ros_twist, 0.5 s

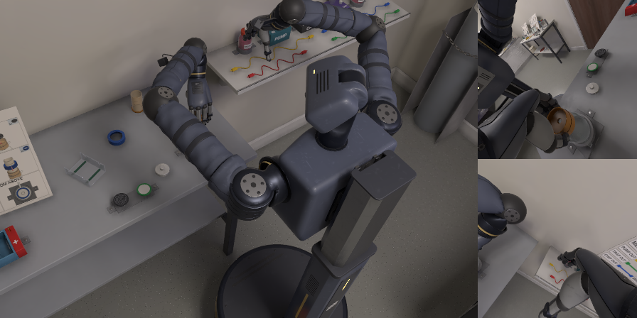R 511 -130 1133, 0 0 -100, 100 0 0, 96, tips 15 -12 123, 21 106 124, 4 106 125, -13 107 122, -28 104 102. L 505 110 944, 0 0 -100, 90 -43 0, 48, tips 16 -16 124, 21 -80 126, 4 -79 125, -12 -72 122, -27 -74 109. Base. Camera -382 665 2063, 47 -41 -78, -58 -81 8

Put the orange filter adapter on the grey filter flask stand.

right_twist: {linear: {x: 0.000, y: 0.000, z: 0.000}, angular: {x: 0.00, y: 0.00, z: 0.00}}
right_gripper: {position: 0.096}
right_thumb: {thumb_x: 0.000, thumb_y: 0.000, thumb_z: 0.000}
right_index: {index_x: 0.000, index_y: 0.000, index_z: 0.000}
right_middle: {middle_x: 0.000, middle_y: 0.000, middle_z: 0.000}
right_ring: {ring_x: 0.000, ring_y: 0.000, ring_z: 0.000}
right_little: {little_x: 0.000, little_y: 0.000, little_z: 0.000}
left_twist: {linear: {x: 0.000, y: 0.005, z: -0.001}, angular: {x: 0.00, y: -0.02, z: 1.90}}
left_gripper: {position: 0.062}
left_thumb: {thumb_x: 0.000, thumb_y: 0.013, thumb_z: 0.000}
left_index: {index_x: 0.001, index_y: -0.013, index_z: 0.000}
left_middle: {middle_x: 0.000, middle_y: -0.011, middle_z: 0.000}
left_ring: {ring_x: 0.000, ring_y: -0.024, ring_z: 0.000}
left_little: {little_x: 0.000, little_y: -0.019, little_z: 0.000}
cmd_vel: {linear: {x: 0.000, y: 0.000}, angular: {z: 0.000}}
